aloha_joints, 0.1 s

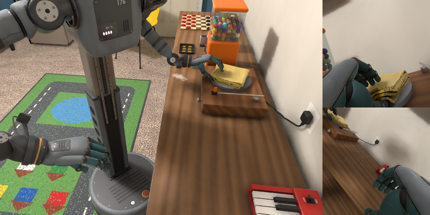R joints 26 83 -54 99 150 -45 -98, 375 -235 187, 15 34 -93, 34 86 37, 46, tips 15 16 124, 21 77 125, 4 77 125, -12 77 122, -27 80 109. L joints -58 12 23 101 62 39 -5, 194 477 108, 67 39 -63, -31 -62 -72, 40, tips 15 -17 125, 21 -72 127, 4 -72 126, -14 -77 123, -29 -76 110. Torso joints 841. Camera 773 -328 697, -60 48 -65, 62 78 1
[-1.004, 0.202, 0.407, 1.759, 1.090, 0.673, -0.093, 0.41, 0.015, -0.017, 0.125, 0.021, -0.072, 0.127, 0.004, -0.072, 0.126, -0.014, -0.077, 0.123, -0.029, -0.076, 0.110, 0.454, 1.450, -0.935, 1.737, 2.612, -0.781, -1.704, 0.47, 0.015, 0.016, 0.124, 0.021, 0.077, 0.125, 0.004, 0.077, 0.125, -0.012, 0.077, 0.122, -0.027, 0.080, 0.109, 0.841]

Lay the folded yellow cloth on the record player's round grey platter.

[-1.014, 0.194, 0.408, 1.775, 1.089, 0.672, -0.098, 0.53, 0.015, -0.013, 0.125, 0.021, -0.080, 0.125, 0.004, -0.080, 0.126, -0.014, -0.080, 0.122, -0.028, -0.082, 0.110, 0.454, 1.451, -0.935, 1.736, 2.613, -0.781, -1.705, 0.48, 0.015, 0.016, 0.124, 0.021, 0.078, 0.125, 0.004, 0.076, 0.125, -0.012, 0.078, 0.122, -0.027, 0.080, 0.109, 0.841]
